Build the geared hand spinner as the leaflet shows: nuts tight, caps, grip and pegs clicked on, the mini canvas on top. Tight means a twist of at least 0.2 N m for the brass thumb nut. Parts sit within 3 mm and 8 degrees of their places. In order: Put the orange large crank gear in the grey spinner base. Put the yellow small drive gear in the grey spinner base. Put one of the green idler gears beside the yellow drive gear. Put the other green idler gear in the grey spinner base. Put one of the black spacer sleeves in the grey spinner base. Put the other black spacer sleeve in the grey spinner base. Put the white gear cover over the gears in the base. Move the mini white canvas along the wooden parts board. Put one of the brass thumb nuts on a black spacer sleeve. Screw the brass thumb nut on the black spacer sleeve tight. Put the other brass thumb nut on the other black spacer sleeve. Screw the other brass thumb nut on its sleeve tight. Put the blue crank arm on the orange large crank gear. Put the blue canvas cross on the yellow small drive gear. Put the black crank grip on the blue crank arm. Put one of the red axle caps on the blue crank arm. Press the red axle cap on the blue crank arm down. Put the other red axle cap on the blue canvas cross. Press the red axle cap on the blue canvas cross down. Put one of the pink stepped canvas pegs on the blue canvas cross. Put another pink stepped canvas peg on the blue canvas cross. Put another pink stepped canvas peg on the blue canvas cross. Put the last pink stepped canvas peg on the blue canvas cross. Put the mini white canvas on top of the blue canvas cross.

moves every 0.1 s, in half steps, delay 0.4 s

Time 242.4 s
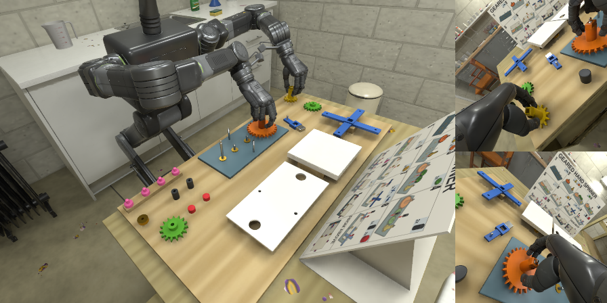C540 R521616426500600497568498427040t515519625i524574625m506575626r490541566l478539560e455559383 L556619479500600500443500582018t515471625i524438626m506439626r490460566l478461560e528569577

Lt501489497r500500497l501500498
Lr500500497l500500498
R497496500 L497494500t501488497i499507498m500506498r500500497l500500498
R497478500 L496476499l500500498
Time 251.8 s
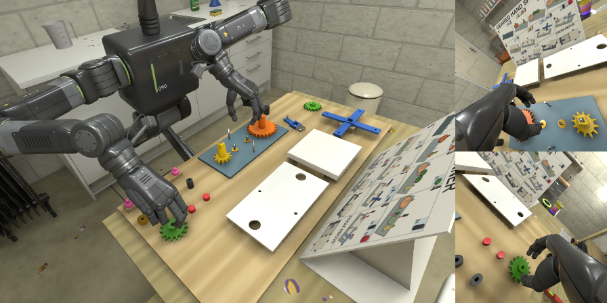C540 R460614333500600500584500446040t515519625i524574625m506575626r490541566l478539560e362570361 L510601410499600498406500535040t515481625i524425626m507426626r490460566l479461560e538544479

L598504580501510499500e532528630
L597502579500510500500e524540627
L597502581500510500500
L597502581500510500500
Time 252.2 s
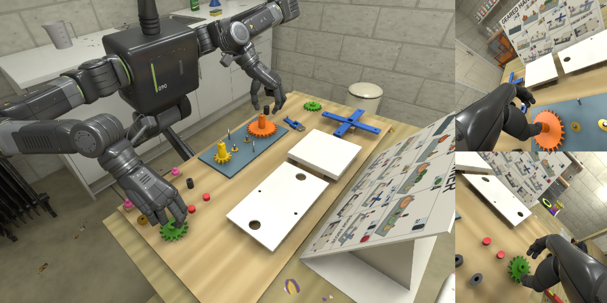C540 R459614333500600501584500446040t515519625i524574625m506575626r490541566l478539560e362570361 L528601424500600499409500541040t515481625i524425626m507426626r490460566l479461560e548547502

L597502581501510499500
L595504580501508499500
L595508580501508499500
L591520576500508500500e475532591
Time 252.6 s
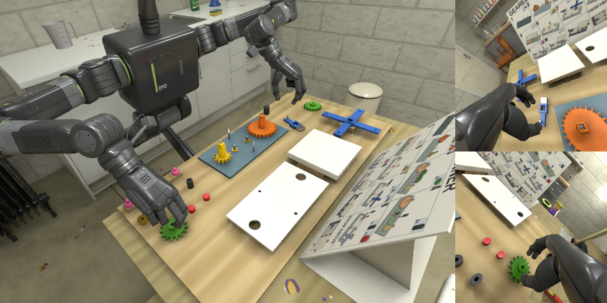C540 R459614333500600500584500446040t515519625i524574625m506575626r490541566l478539560e361570361 L546602439499600499412500547040t515481625i524425626m507426626r490460566l479461560e551555527

L585534570500506500500
L563546553499504499500
R500498500 L536550532
L513540513
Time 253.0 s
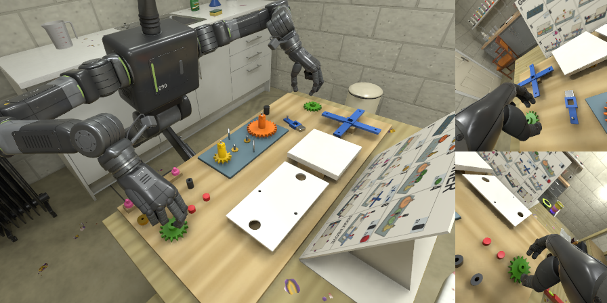C540 R459614333500600500584500446040t515519625i524574625m506575626r490541566l478539560e362570361 L564604454499600500414500552040t515481625i524425626m507426626r490459566l479461560e547562546

L503520503501500499500
L497504500
hold
hold
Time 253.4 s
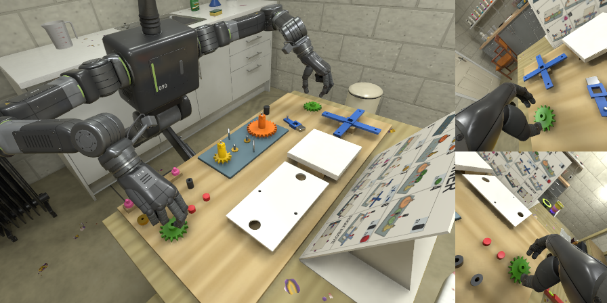C540 R460614333500600500584500446040t515519625i524574625m506575626r490541566l478539560e362570361 L573613461500600499415500553040t515481625i524425626m507426626r490459566l479461560e545567554

hold
hold
hold
R497498500
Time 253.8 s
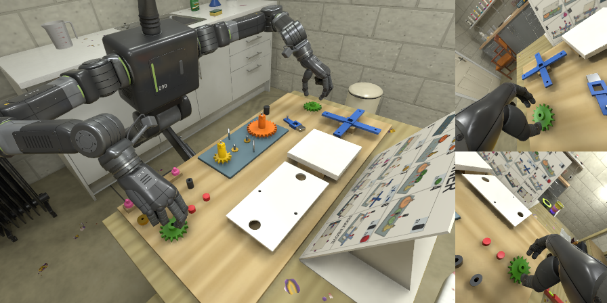C540 R460614333500600500584500446040t515519625i524574625m506575626r490541566l478539560e362570361 L573614461500600500415500553040t515481625i524425626m507426626r490459566l479461560e545567554

L499498499
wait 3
R499518501
R496536501500498500500
R496544501
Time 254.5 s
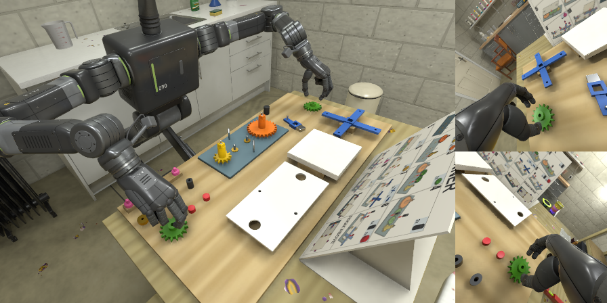C540 R459614333500600500584500446040t515519625i524574625m506575626r490541566l478539560e362570361 L573614461500600500415500553040t515481625i524425626m507426626r490459566l479461560e545567553

R497534500
R499520501
hold
hold
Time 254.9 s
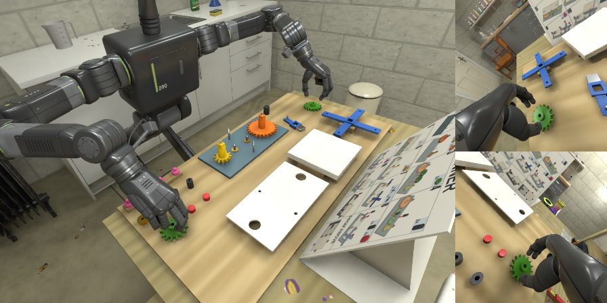C540 R459619333500600501584500446040t515519625i524574625m506575626r490541566l478539560e361572361 L573614461500600500415500553040t515481625i524425626m507426626r490459566l479461560e545567553

hold
Rt500506500i500495500m500495500
hold
Rt500506500i500495500m500494500
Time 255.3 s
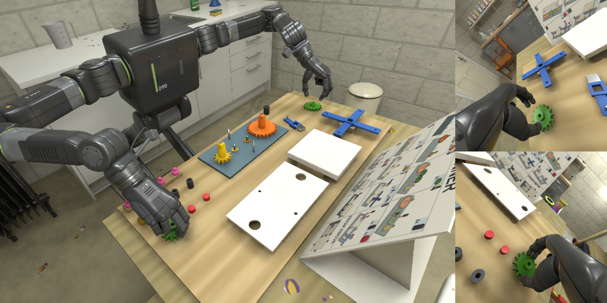C540 R459622333500600500584500446040t515519625i524574625m506575625r490541566l478539560e361573361 L573614461500600500415500553040t515481625i524425626m507426626r490459566l479461560e545567553

Rt500506500i500495500m500494500
Rt500506500i500495500m500494500
Rt500506500i500495500m500494500
Rt500506500i500495500m500494500
Rt500506500i500495500m500494500
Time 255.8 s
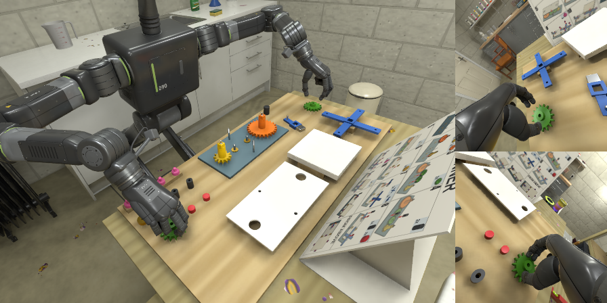C540 R459622333500600501584500446027t515526625i524568625m506568626r490541566l478539560e361572361 L573614461500600500415500553040t515481625i524425626m507426626r490459566l479461560e545567553

Rt500501500i500499500m500494500
Rt500506498i499497499m500498499r500500499
Rt501512496i499495498m500496497r500500497l501500498
R499498501t501514495 L499496501
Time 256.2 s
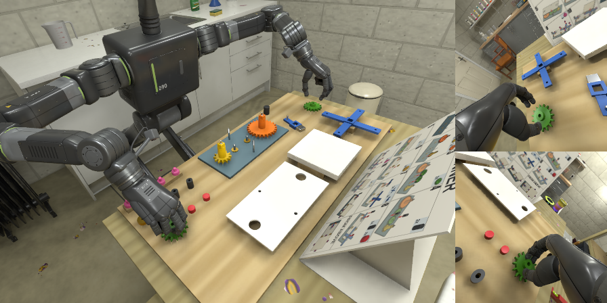C540 R459622333500600501584500446016t515531625i524563626m506561626r490541566l478539560e361572361 L573614461500600500415500553040t515481625i524425626m507426626r490459566l479461560e545567553

Rt501512496r500500497l501500497
Rt501511497i499494498m499495498r500500497
Rt501510497l501500497
Rr500500497
hold
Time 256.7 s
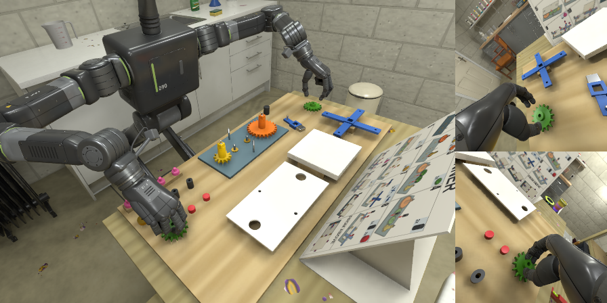C540 R459622333500600501584500446014t515533624i524563625m507561625r490541563l479539558e361573361 L573614461500600500415500553040t515481625i524425626m507426626r490459566l479461560e545567553

Rt501511497r499500497l500500498
hold
Rt501512497r500501497l500501498
Rm500495498r500501498
R499484501i499493498l500501499
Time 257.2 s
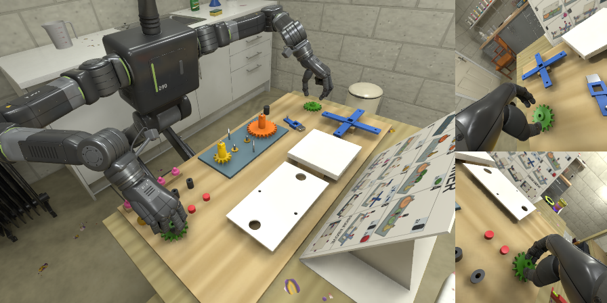C540 R459622333500600501584500446014t515533624i524562625m506560625r490540559l479539554e361572361 L573614461500600500415500553040t515481625i524425626m507426626r490459566l479461560e545567553

R500458503t501513496r499501499l500501499
R503426508
R507400518499498501500i498493498m500494498r500502499l500501499
R519392535m500494497
R532400559500496500500
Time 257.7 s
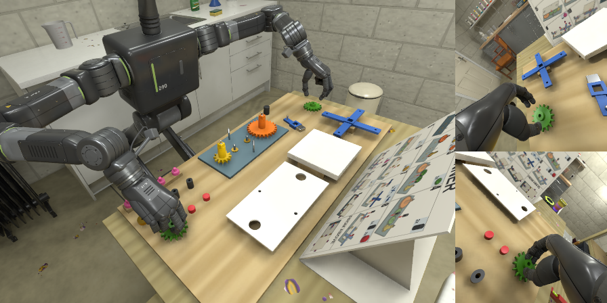C540 R459619333500600500584500446014t515533625i524562625m506560625r490541557l479541552e361572361 L573614461500600500415500553040t515481625i524425626m507426626r490459566l479461560e545567553

R544426583t501515495e541466487
R553452600500496500500
R559474608i499492497
R562490611500496500500
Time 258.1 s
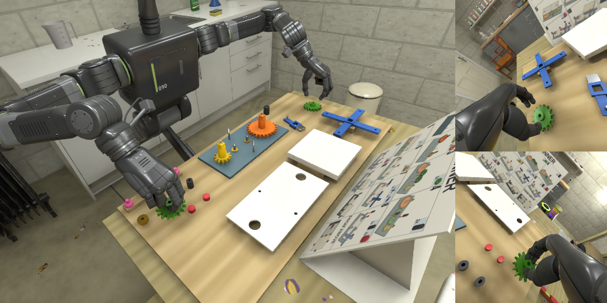C540 R462601339500600500585500447014t515533625i524562625m506560625r490543556l478542551e365568360 L573614461500600500415500553040t515481625i524425626m507426626r490459566l479461560e545567553

R562496611 L499498501
R562498611500496500500e589472489
R560500613500496500500e593468494
R560500613e599466499
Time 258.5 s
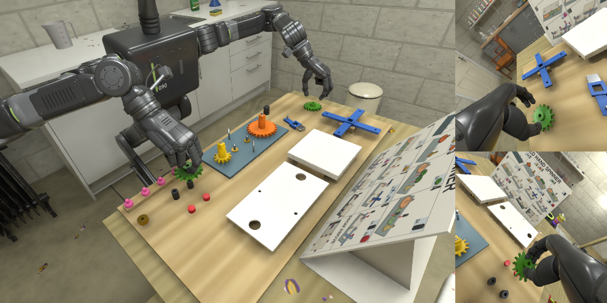C540 R473595358500600500586500449013t515533624i524562625m506560625r490543556l478542551e375562357 L573614461500600500415500553040t515481625i524425626m507426626r490459566l479461560e545567553

R560508613501496499500
R559516608
R550540597
R540564579500498500500
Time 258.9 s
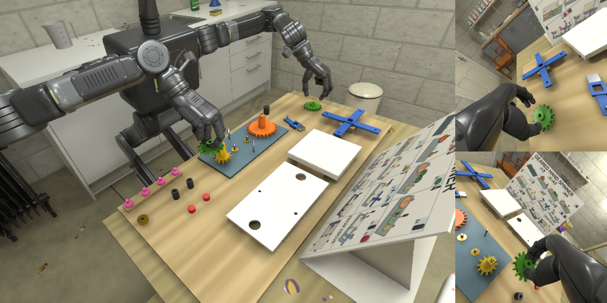C540 R485595379500600499587500451013t515533624i524562625m506560625r490543556l478542551e393557356 L573614461500600500415500553040t515481625i524425626m507426626r490459566l479461560e545567553

R526574551
R511570525500498500500
R503546508
R497522503
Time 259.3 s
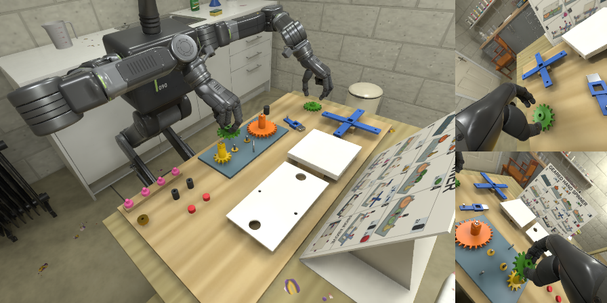C540 R495602398500600500588500452013t515533624i524562625m506560625r490543556l478542551e412556358 L573614461500600500415500553040t515481625i524425626m507426626r490459566l479461560e545567553

hold
hold
hold
hold
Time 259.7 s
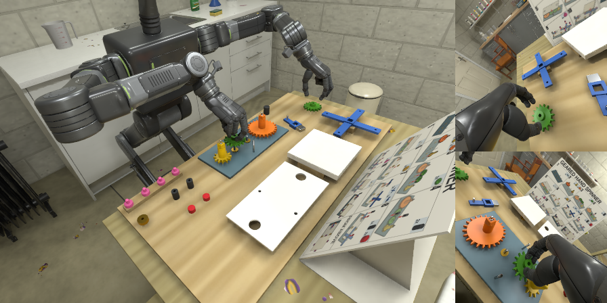C540 R497612401500600500588500453013t515533624i524562625m506560625r490543556l478542551e417561358 L573614461500600500415500553040t515481625i524425626m507426626r490459566l479461560e545567553

hold
hold
R497498497
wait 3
R496498499
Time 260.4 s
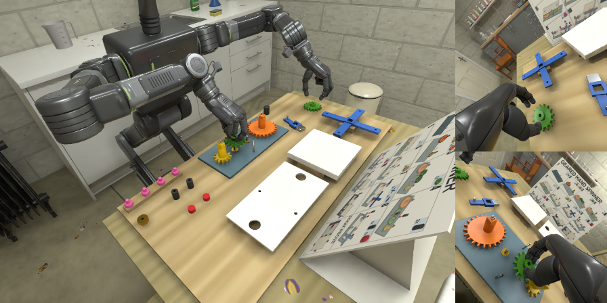C540 R497612401500600500588500453013t515533624i524562625m506560625r490543556l478542551e417561358 L573614461500600500415500553040t515481625i524425626m507426626r490459566l479461560e545567553

R494502500
R493506499501498499500
R494510500
R496510499
R497510500
R499510501
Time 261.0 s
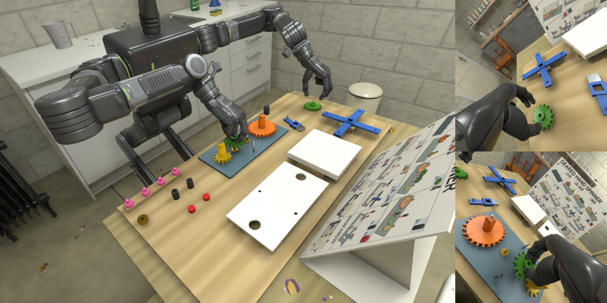C540 R497612401500600500588500453013t515533624i524562625m506560625r490543556l478542551e416562358 L573614461500600500415500553040t515481625i524425626m507426626r490459566l479461560e545567553

R499510501
R497512500
R497512500
R497512500
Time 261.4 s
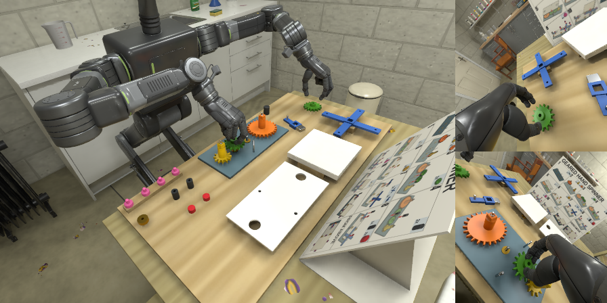C540 R496615401500600500589500454013t515533624i524562625m506560625r490543556l478542551e416563358 L573614461500600500415500553040t515481625i524425626m507426626r490459566l479461560e545567553

R497510500t502514496i498492498
R497510500
hold
hold
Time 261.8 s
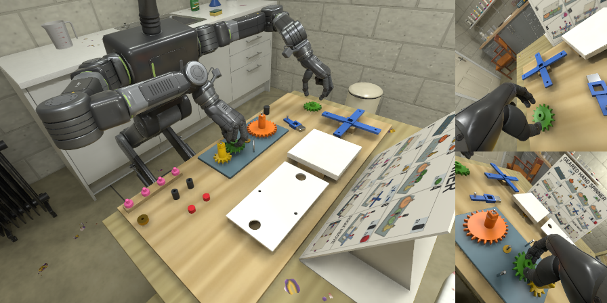C540 R497617401500600500589500454013t515533624i524562625m506560625r490543556l478542551e416565358 L573614461500600500415500553040t515481625i524425626m507426626r490459566l479461560e545567553

hold
R497498500t501511496i499493498m500495498 L497516500
Rt500504499i500498499m500498499 L499534501
Rt500499500i500501500m500501500 L499542501
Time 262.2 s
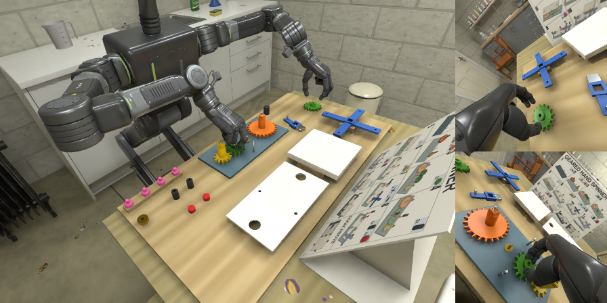C540 R497619401500600500589500454013t515533625i524562625m506560625r490543556l478542551e416566357 L573614461500600500415500553040t515481625i524425626m507426626r490459566l479461560e545567553

Rt500499500 L497534500
Rt500498500i500502500m500502500 L497518500
Rt500498500i500503500m500503500
Rt500494500i500506500m500506500r500499501l500499501 L497498500
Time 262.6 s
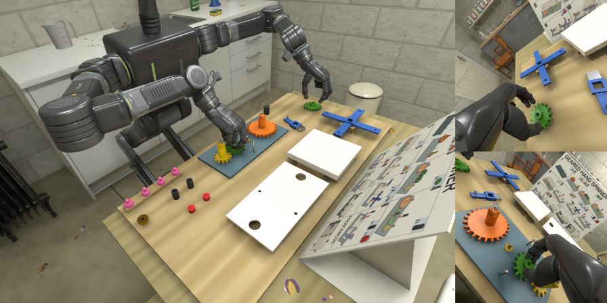C540 R497619401500600500589500454015t515532625i524563625m506561625r490543556l478542551e416566357 L573619461500600500415500553040t515481625i524425626m507426626r490459566l479461560e545568554

Rt500489500i500510500m500511500r500499502
Rr500498506l501498505
Ri500504500m500506500r500499504l501499504
Rl501498504
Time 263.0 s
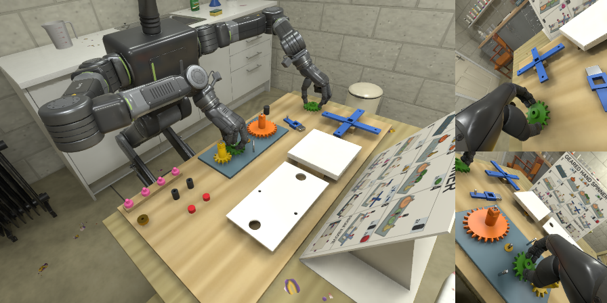C540 R496619401500600500589500454022t515529625i524567625m506565625r490543556l478541551e416566357 L573622461500600500415500553040t515481625i524425626m507426626r490459566l479461560e545569554

Rr500498503l500499504
Rr500498503l500500504
Rr500499503
hold
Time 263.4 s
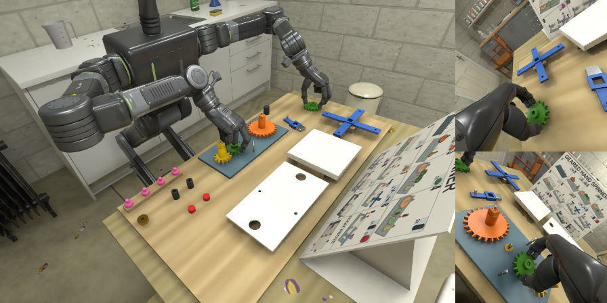C540 R496619401500600500589500454040t515520625i524574625m506574625r490541561l479539556e416566357 L573622461500600500415500553040t515481625i524425626m507426626r490459566l479461560e545569553

Rr500501501
Rr500501501
Rr500501501 Lt500494500i500506500m500506500
hold
Lt500495500i500507500m500506500
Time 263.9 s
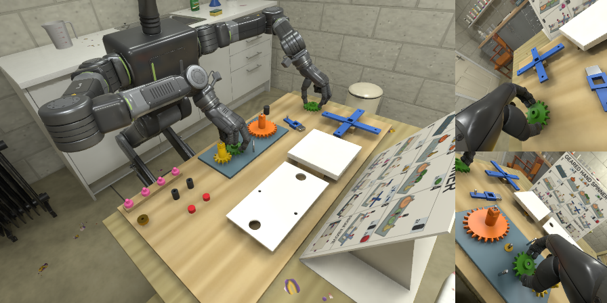C540 R496619401500600500589500454040t515519625i524574625m506574625r490540565l478539560e416566357 L573622461500600500415500553040t515481625i524425626m507426626r490459566l479461560e545569553

Lt500495500i500507500m500506500
Lt500495500i500507500m500506500
Lt500495500i500507500m500506500
Lt500495500i500507500m500506500
Lt500498500i500503500m500506500
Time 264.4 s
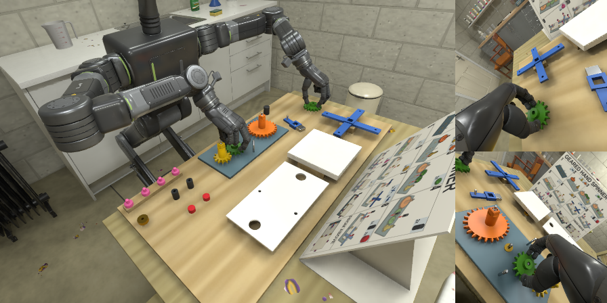C540 R496619401500600500589500454040t515519625i524574625m506574625r490540566l479539560e416566357 L573622461500600500415500553026t515474625i524434626m507433626r490459566l479461560e545569553

Lt500500499i500501499m500506499
Lt500494498i499505498m499502498r500500499
Lt501487497i499507498m499503498r500500497l500499498
Lt501485496i499507498l501500497
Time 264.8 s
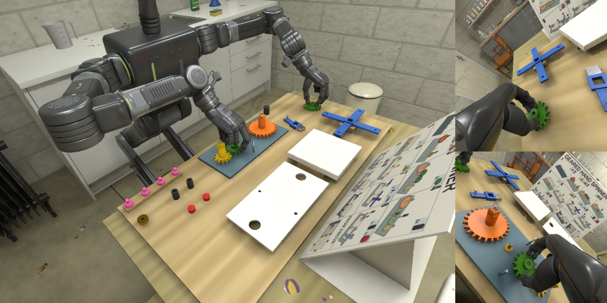C540 R496619401500600500589500454040t515519625i524574625m506574625r490540566l479539560e416566357 L573622461500600500415500553016t515471625i524440627m507440626r490459566l479461560e545569553

Lt501487497m500504498r500500497l501499497
R497494500 L497492500r500500497l501499497
R496472499 L496470499r500500497
R489448492e482464499 L494442497r500500497l500500498
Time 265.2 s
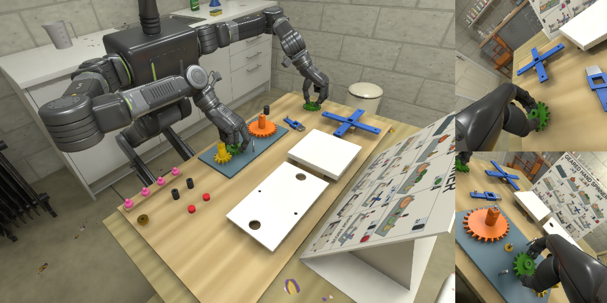C540 R496619401500600500589500454040t515519625i524574625m506574625r490540566l479539560e416566357 L573622461500600500415500553014t515470624i524440626m506441625r490459564l479461558e545569553

R469432469 L483412489500498500500i498508498r500500497l500500498e504472490
R446434444 L470396479
R424450420 L446398461500496500500r500499497l500499498
R414472407 L425418445500496500500
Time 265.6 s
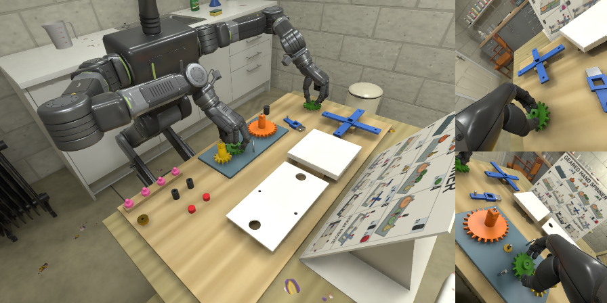C540 R496615401500600500589500454040t515519625i524574625m506574625r490540566l479539560e415563357 L573618461500600500415500553014t515470625i524440626m506441625r490460561l479460555e545568553

R412490404499498501500 L408450434500494500500e519454421
R413500406 L399472429500494500500t502486496i499509497m500505498r499499499l500499499e519454407
R416514411 L396488426500494500500t502485496e515454394
R424526420 L395494424500494500500t502484495i498510496m500506498r500499499e509456383
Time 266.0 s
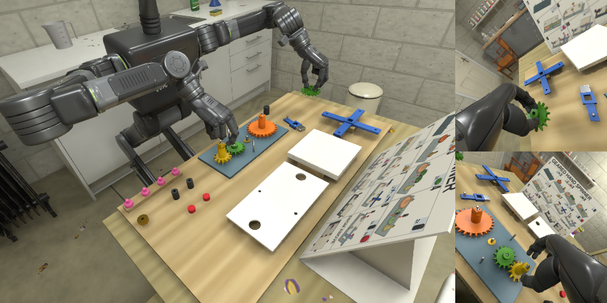C540 R484606388501600500589500454040t515519625i524574625m506574625r490540566l479539560e395560355 L565600455500600499414500551014t515470625i524440626m506441625r490459557l479459552e547561547

R447540445 L395498424500494500500r500499499
R470542471 L395498424501494501500t503484495
R489530492 L395498424501494501500
L396500426e472466369
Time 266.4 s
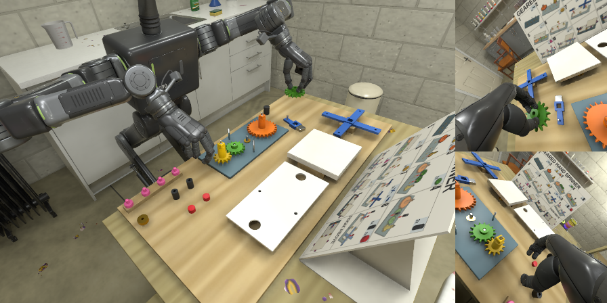C540 R469608371500600500589500455040t515519625i524574625m506574625r490540566l479539560e371566358 L546597441500600500412501548013t515469624i524441626m507441625r490458556l478458551e550552528

L395508427499496501500
R500498503 L401518430499496501500
L413542440499496501500
L430562451500496500500
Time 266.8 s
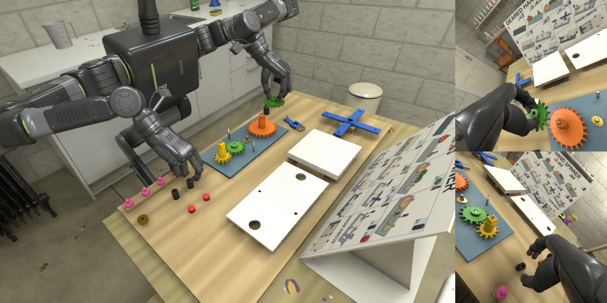C540 R465614366500600500589500455040t515519625i524574625m506574625r490540566l479539560e366569359 L526597426500600500410500544013t515469624i524440626m507441625r490457556l478458551e548546503

L457568472
L480556489t502487496i498509497m499504498e490524465
L497532500t501488496i499509497
Lt501489497i499508497m500503498
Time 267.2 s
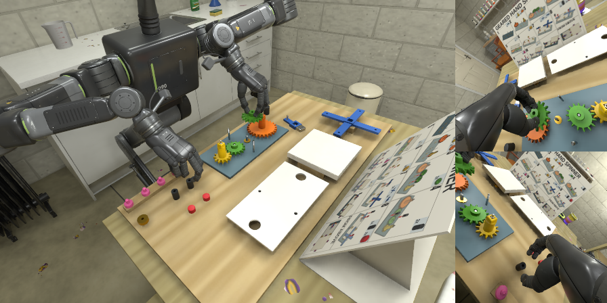C540 R465614366500600500589500455040t515519625i524574625m506574625r490540566l479539560e366569359 L509604414500600500409500542013t515469624i524440626m507441625r490457556l478458551e541546482

L500500503m500503499
Lt502488497i498508498
hold
hold
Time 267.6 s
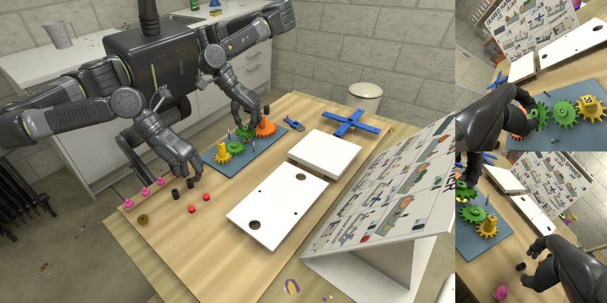C540 R465614366500600500589500455040t515519625i524574625m506574625r490540566l479539560e366569359 L507612412500600500409500542014t515470624i524441626m506441625r490457556l478458551e540550477

hold
hold
hold
R503496506 L503498506
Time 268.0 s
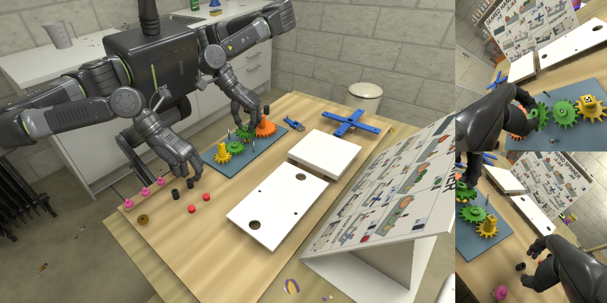C540 R465614366500600500589500455040t515519625i524574625m506574625r490540566l479539560e366569359 L507612412500600500409500542014t515469624i524440626m506441625r490457556l478458551e540550477

hold
R503496506
hold
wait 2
L500498503499498499500
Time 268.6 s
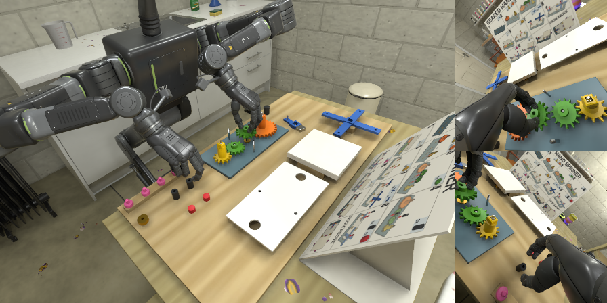C540 R465614367500600500589500455040t515519625i524574625m506574625r490540566l479539560e367569359 L507612412500600500409500542014t515469624i524440626m506441625r490457556l478458551e540550478

L503502503494498497500
L503506503493500496500
L501510504
L500510503499500499500
L500510503
L499508501
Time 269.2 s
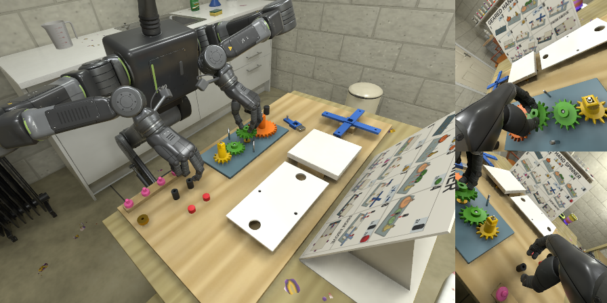C540 R465614367500600500589500455040t515519625i524574625m506574625r490540566l479539560e367569359 L508613412501600498409502541014t515469624i524440626m506441625r490457556l478458551e540550478

L500510503
R500498503 L500510503
L500510503
L500508503
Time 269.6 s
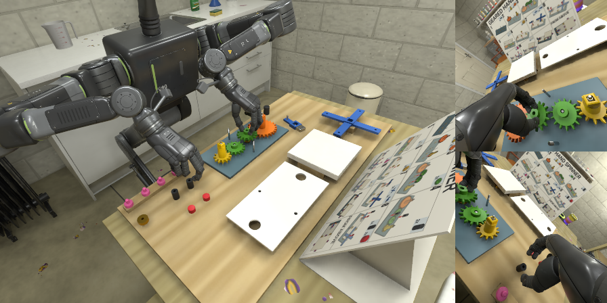C540 R465614367500600500589500455040t515519625i524574625m506574625r490540566l479539560e367569359 L508615412502600497409503541014t515469624i524440626m506441625r490457556l478458551e540551477

L500508503
L500510503
L500510503
L500508503t502489497i498509496
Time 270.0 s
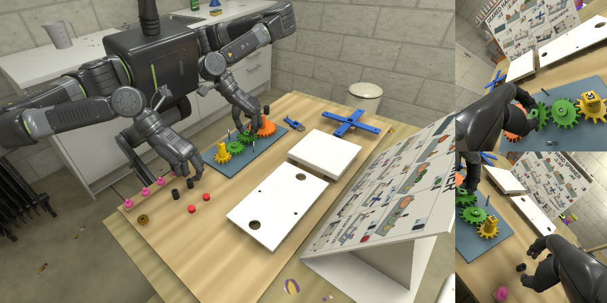C540 R465614367500600500589500455040t515519625i524574625m506574625r490540566l479539560e367569359 L508617412502600497409503541014t515469624i524440626m506441625r490457556l478458551e540553477

hold
hold
hold
Lt501494499i499505499m500502499
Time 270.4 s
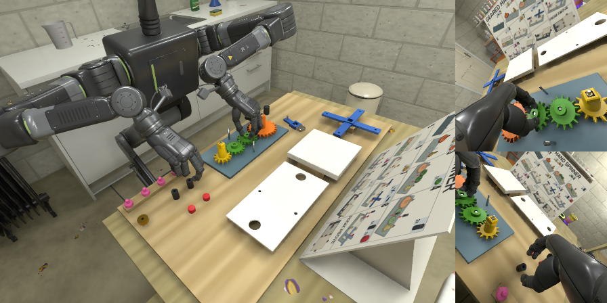C540 R465614367500600500589500455040t515519625i524574625m506574625r490540566l479539560e367569359 L508619412502600497409503541014t515469624i524440626m506441625r490457556l478458551e541554476

Lt500499500i500501500m500501500
Lt500501500i500499500m500499500
Lt500501500i500498500m500498500
Lt500502500i500498500m500497500
Lt500503500i500497500m500497500
Lt500508500i500491500m500491500r500502502l500501501
Lt501511500i500490500m500490500r500502506l501502505
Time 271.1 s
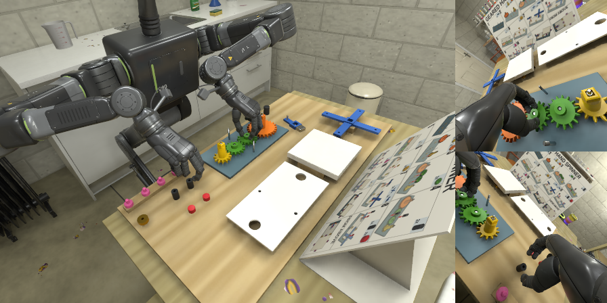C540 R465614367500600500589500455040t515519625i524574625m506574625r490540566l479539560e367569359 L508619412502600497409503541017t515471625i524439626m506440626r490457556l478458551e541554476

Lt501510500r500500505l500501503
Lt500505500r500500503l501501505
Lt500500499r500500502l500501504
Lt500498500r500500502
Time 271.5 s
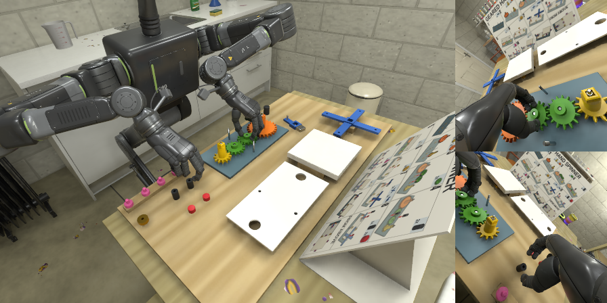C540 R465614367500600500589500455040t515519625i524574625m506574625r490540566l479539560e367569359 L508619412502600497409503541032t515478625i524431626m506431625r490459558l478459553e541554476

R500498503500508500500 L501486504i500501500r500500502
R500498503500528500500 L506464506500502500500t500498500r500500502l501500501
R500496503500546500500 L520440517500504500500r500500502e509466537
R500496503500554500500 L543428536500510500500t500497500e523460573
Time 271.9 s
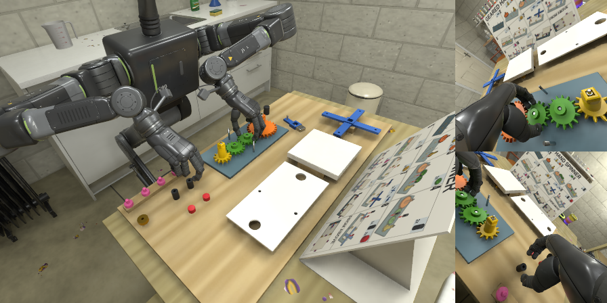C540 R465614367500600500589500455040t515519625i524574625m506574625r490540566l479539560e367569359 L508619412502600497409503541039t515482624i524428626m506428626r490459563l478461558e541554476

R500496503500556500500 L565428556500512500500r500501501e533464609
R501498504500556500500 L581438569501516501500r500501501
R501498501499556501500 L590444572501518501500
R501498501499556501500e561482490 L592450574503518500500
